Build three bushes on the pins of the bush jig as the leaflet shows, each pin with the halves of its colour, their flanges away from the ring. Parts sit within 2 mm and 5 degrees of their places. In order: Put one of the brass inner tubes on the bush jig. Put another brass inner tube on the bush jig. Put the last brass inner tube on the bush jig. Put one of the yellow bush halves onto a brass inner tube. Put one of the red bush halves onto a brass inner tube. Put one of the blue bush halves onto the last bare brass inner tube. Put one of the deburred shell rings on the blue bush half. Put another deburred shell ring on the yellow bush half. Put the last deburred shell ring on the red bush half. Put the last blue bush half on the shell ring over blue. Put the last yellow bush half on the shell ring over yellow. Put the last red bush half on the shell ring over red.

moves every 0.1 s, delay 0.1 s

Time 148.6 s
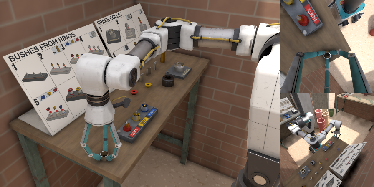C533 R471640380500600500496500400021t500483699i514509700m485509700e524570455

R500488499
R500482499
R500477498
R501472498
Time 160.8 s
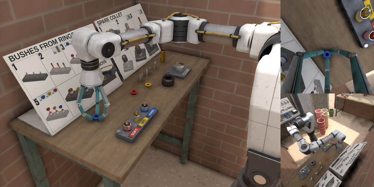C533 R457640428499600499495499400027t500479700i517510700m483510700e537572475

Rt500504499i494496499m506497499
Rt500505498i494496498
Rm506496498
hold
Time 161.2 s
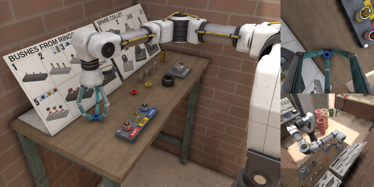C533 R457640428499600499495499400026t500480700i516509700m484509700e537572475

hold
R501498499
R501496499
R500492499
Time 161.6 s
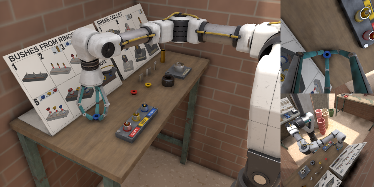C533 R457640428499600499495499400026t500480699i516509700m484509700e537572475

R500488498
R500483498
R500479498
R500474498
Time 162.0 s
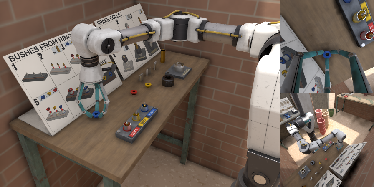C533 R457636428499600499495499400026t500480699i516509700m484509700e537570475

R501471498e499483499
R504469499
R509469500
R519476502
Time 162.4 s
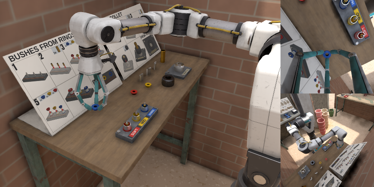C533 R457627428499600500495499400026t500480699i516509700m484509700e537565475

R530485504
R538493506
R542497506
R543500506
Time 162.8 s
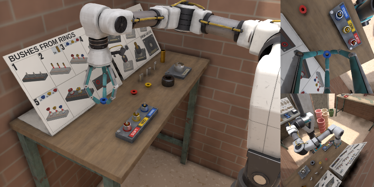C533 R467622429499600500495499400026t500480699i516509700m484509700e541563481

R543501506
R542501506e526501524
R540501506
R538501506
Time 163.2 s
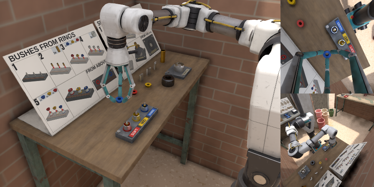C533 R481622432498600500495500400026t500480699i516509700m484509700e550564490

R537501506
R534500505
R532500504
R528502503
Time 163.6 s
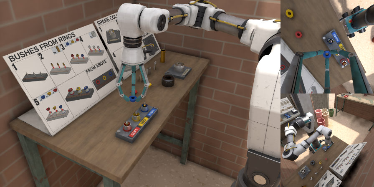C533 R493623434498600500495499400026t500480699i516509700m484509700e559564496

R525504502
R519506501
R514506501
R509506500
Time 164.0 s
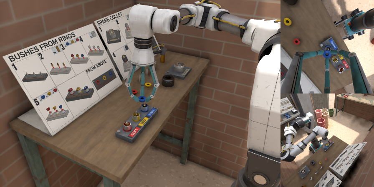C533 R501624435499600499495499400026t500480699i516509700m484509700e564565500

R506504500
hold
hold
hold
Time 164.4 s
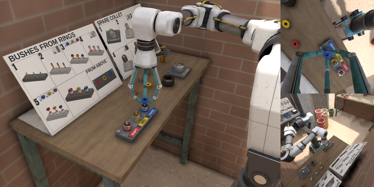C533 R503626435499600499495499400026t500480699i516509700m484509700e566566501

hold
R500500498
hold
R501502497
R501502497
R501503498
R500503498
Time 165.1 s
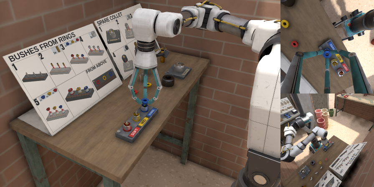C533 R503627435499600499495499400026t500480699i516509700m484509700e566567501

R500504498
R500503498
R500502498
hold
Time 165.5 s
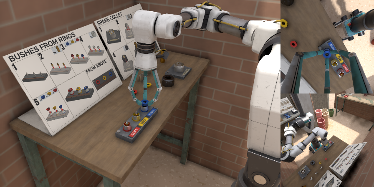C533 R503628435499600499495499400026t500480699i516509700m484509700e566567501

R501501498
hold
R501500499
hold
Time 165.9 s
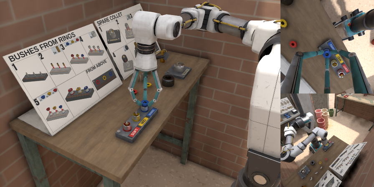C533 R503629435499600499495499400026t500480699i516509700m484509700e566568501

R501500500
hold
R500501499
hold
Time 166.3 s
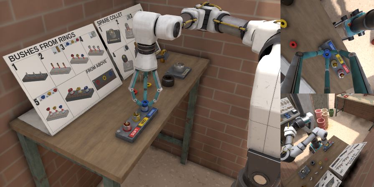C533 R503629435499600499495499400026t500480699i516509700m484509700e566568501

R500501498
hold
R500500498
R500500498
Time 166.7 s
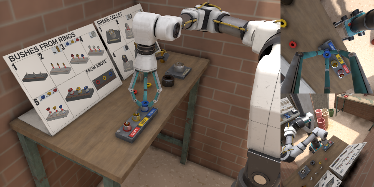C533 R503629435499600499495499400026t500480699i516509700m484509700e566568501

R500501498
hold
hold
R500501498
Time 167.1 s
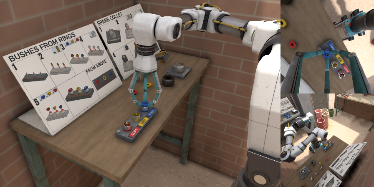C533 R503630435499600499495499400026t500480699i516509700m484509700e566569501

hold
R500502499
hold
R500502499
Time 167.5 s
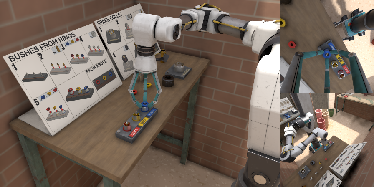C533 R503631435499600499495499400026t500480699i516509700m484509700e566569501

R501502499
R501502499
R501501499
R500501498
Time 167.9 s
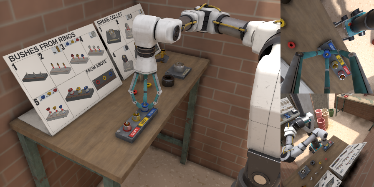C533 R503631435499600499495499400026t500480699i516509700m484509700e566570501

R500501498
R500501498
hold
R501501499
hold
R501502499
R500499499
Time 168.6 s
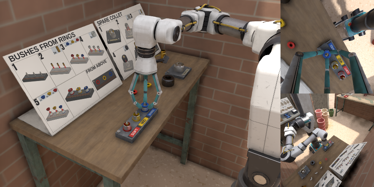C533 R503632435499600499495499400025t500480699i516509700m484509700e566570501

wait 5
Rt500501500i499500500m501500500
Rt500501500i499500500m501500500
Rt500499500i501500500m499500500
Rt500498500i501500500m499500500
Rt500498500i502501500m498501500
Rt500497500i502501500m498501500
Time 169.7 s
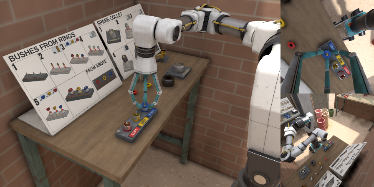C533 R503632435499600499495499400029t500478699i518510700m482510700e566570501

Rt500494500i507504500m493504500
Rt500496500
Ri504503499m496503499
hold
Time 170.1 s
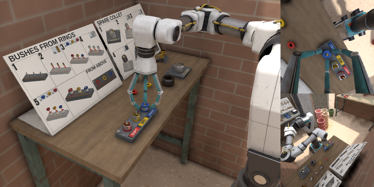C533 R503632435499600499495499400042t500472699i524514700m476513700e566570501

R501498499
R501496499
R500493499
R500489498
R500485500500501500500
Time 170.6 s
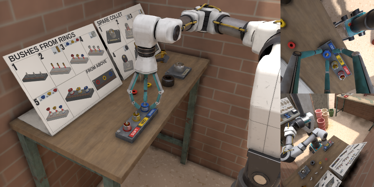C533 R503631435499600499495499400043t500472699i524514699m476514699e567569501

R500482505500502500500
R501484513
R501488521500503500500
R503493528500503500500
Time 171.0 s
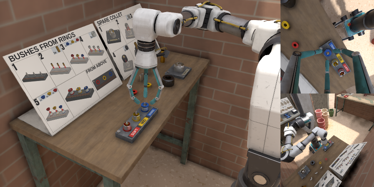C533 R503626437499600499494499400043t500472699i524514699m476514699e568567502

R504496534501504500500
R506498539501504500500
R506499542501504500500
R505500544500504500500
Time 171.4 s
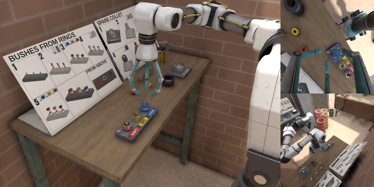C533 R504625448499600500490500401043t500472699i524514699m476514699e575566505

R504501545500504500500
R503501546500504500500
R504501546501504500500
R504500546501504500500e525499507
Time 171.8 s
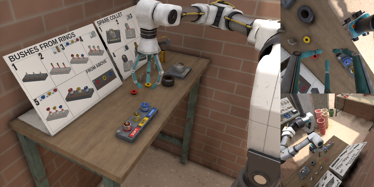C533 R506625463499600499485499401043t500472699i524514699m476514699e585568509

R504499545501504500500e523498506
R503500543500504500500
R503503540500504500500
R503510532500504500500
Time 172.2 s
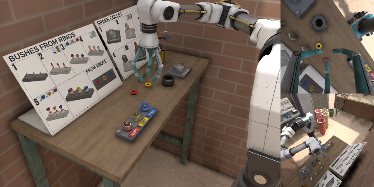C533 R507625478499600499481499402043t500472699i524514699m476514699e593567511

R502519521501504500500
R501525511501503500500
R501527504501503500500
R500524500
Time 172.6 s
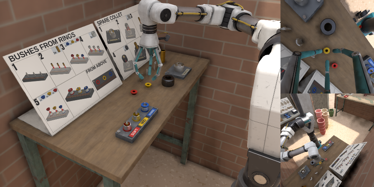C533 R508631487499600499477499403043t500472699i524514699m476514699e596570512

R500519498501502500500
R500514498
R500509498500501500500
R500506499
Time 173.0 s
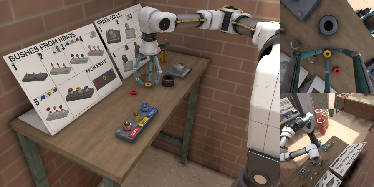C533 R508638488499600500474500403043t500472699i524514699m476514699e597573512

hold
hold
hold
hold
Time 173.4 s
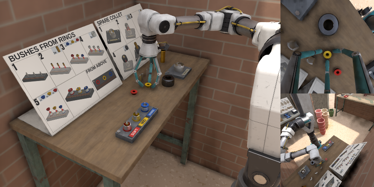C533 R508640488499600500474499403043t500472699i524514699m476514699e597574512

Rt500504500i497498501m503498501
hold
Rt500504500i496498500m504498500
Rt500504500i495497500m505497500
Ri495497500m505497500
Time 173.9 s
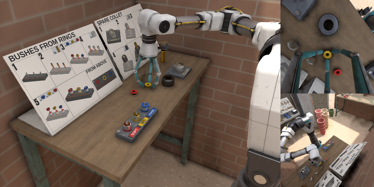C533 R508640488499600500474499403035t500477699i521512700m479512700e597574512

Ri495497500m505497500
Rt500501500
Ri495497499m505498499
Rt500503500i494497498m506497498
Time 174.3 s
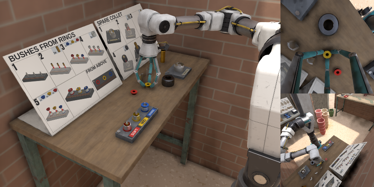C533 R508640488499600500474499403028t500479700i517510700m483510700e597574512

Ri493497498m507497498
Rt500505500m507497498
Rt500505499i493498498
Rt500506498
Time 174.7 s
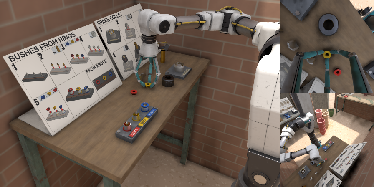C533 R508640488499600500474499403026t500480700i517509700m484510700e597574512

hold
R500498498
R500496498
R500493498
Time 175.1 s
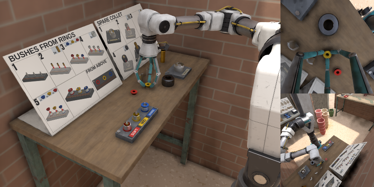C533 R508640488499600500474499403026t500481700i516510700m483510700e597574512

R501490498
R501487498500499500500
R501483498
R500479498500498500500e499489500
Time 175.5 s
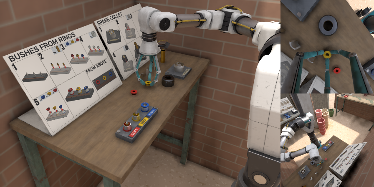C533 R508637488499600500474499403026t500481699i516510700m483510700e597573512

R500474498e498486500
R499471497501498500500
R499469494500498500500
R498471487500497500500
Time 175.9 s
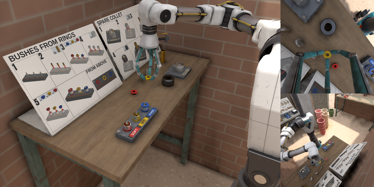C533 R508629487499600500476500403026t500481699i516510700m483510700e596569512

R497477478500497500500
R495485468500497500500
R493493461500497499500
R492497458500497499500
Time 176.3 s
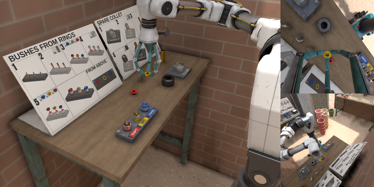C533 R506622480499600500479500402026t500481699i516510700m483510700e593566511

R491499455500496500500
R491499454500496500500e476498493
R491500453500496500500e475497492
R491500453500497500500
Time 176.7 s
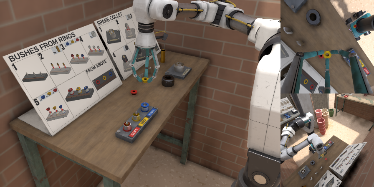C533 R503622466500600500484500401026t500481699i516510700m483510700e585566509

R492499452500497500500
R493499453499497500500
R493500455499497500500
R493501457499497500500
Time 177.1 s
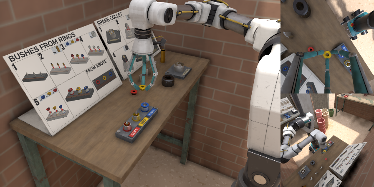C533 R500622451500600500487500401026t500481699i516510700m483510700e575565505

R493502458500497501500
R493501459500497501500
R494499461500497501500
R494498464500497500500
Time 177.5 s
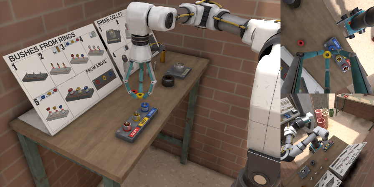C533 R498623437499600500491500400026t500481699i516510700m483510700e565565501

R495499467500497500500
R496501470
R496503474500498500500
R497504479
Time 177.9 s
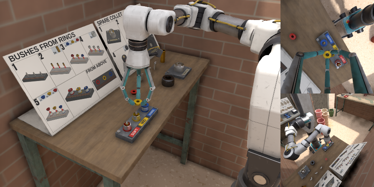C533 R496623427499600500494500400026t500481699i516510700m483510700e557565495

R498506483
R499506488500499500500
R499505492
R499502495
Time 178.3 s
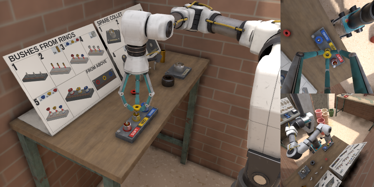C533 R495625422499600500495500400026t500481699i516510700m483510700e553566492

hold
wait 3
R500500499
R500501500
R499502500
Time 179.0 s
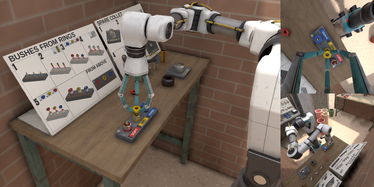C533 R495626421499600500495500400026t500481699i516510700m483510700e553566492

R499503500
R500504499
R500504498
R501504498
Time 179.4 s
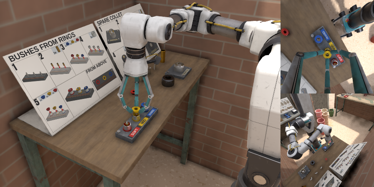C533 R495627422499600500495500400026t500481699i516510700m483510700e553567492

hold
R501502498
R500501498
R500501498
